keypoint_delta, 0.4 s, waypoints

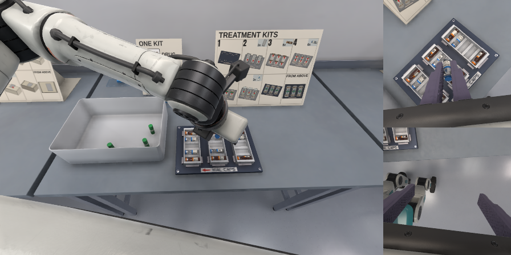R 362 166 84, 0 100 0, 98 0 -17, 128. L 84 346 256, 30 87 40, 79 0 -61, 15. Base. Head 10 52. Camera 488, 0 79 61, 100 0 0

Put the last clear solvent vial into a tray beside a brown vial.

R500501501 L503547511560466473588466483 B500500500 E501500
